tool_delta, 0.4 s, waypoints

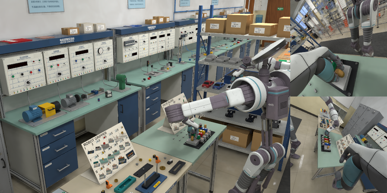R 882 785 2517, 0 100 0, -93 0 -36, 22, tips 24 29 133, 25 88 135, 9 54 92. L 401 1100 2050, 0 100 -1, -98 -1 -18, 0, tips 4 -42 153, 40 -69 155, 9 -56 87. Base. Camera 1169, 0 34 94, 100 0 0

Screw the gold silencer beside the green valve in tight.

R500500500500500500501t500500500i500500500m500499500 L500500500500500500514t517509500i484491500m500500500 B500500500
